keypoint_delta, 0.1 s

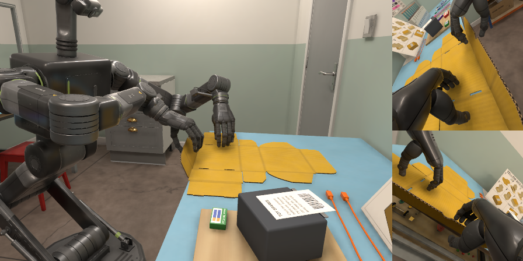R -23 312 842, 22 97 -4, 96 -22 -15, 37, tips 15 21 124, 21 72 125, 4 74 125, -12 73 122, -27 77 109. L 85 333 983, -1 100 0, -10 0 100, 66, tips 15 -7 125, 21 -88 125, 3 -88 125, -12 -89 122, -28 -90 109. Base. Camera 356, 0 29 96, 100 0 0

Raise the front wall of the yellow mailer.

R512499493505499499493503505t500503501i500496500m500495500r500495500l500496500 L505459513487500500496499492t500502500i500500500m500500500r500500500l500499500 B500500500
